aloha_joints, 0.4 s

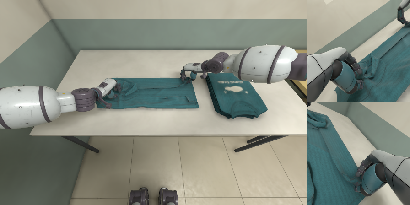R joints 108 53 -113 95 -101 22 -172, 771 -227 848, 6 6 -100, 77 64 9, 20, tips 21 38 153, 30 78 155, 6 78 155. L joints 92 68 -103 124 -1 -44 88, 643 234 865, 33 -8 -94, -91 23 -34, 19, tips 21 -38 153, 30 -78 154, 6 -78 154. Torso joints 486. Base. Head 0 56. Camera 184 0 1437, 56 0 -83, 0 -100 0
[1.599, 1.191, -1.803, 2.173, -0.010, -0.767, 1.530, 0.16, 0.021, -0.038, 0.153, 0.030, -0.078, 0.154, 0.006, -0.078, 0.154, 1.893, 0.927, -1.980, 1.655, -1.759, 0.384, -3.000, 0.17, 0.021, 0.038, 0.153, 0.030, 0.078, 0.155, 0.006, 0.078, 0.155, 0.486, 0.000, 0.000, 0.000, 0.002, 0.981]

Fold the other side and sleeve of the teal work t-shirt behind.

[1.682, 1.196, -1.800, 2.171, 0.170, -0.760, 1.416, 0.26, 0.021, -0.031, 0.153, 0.030, -0.085, 0.154, 0.006, -0.085, 0.154, 1.921, 0.942, -1.966, 1.677, -1.734, 0.421, -3.011, 0.25, 0.021, 0.032, 0.153, 0.030, 0.085, 0.155, 0.006, 0.084, 0.155, 0.486, 0.000, 0.000, 0.000, 0.004, 0.979]
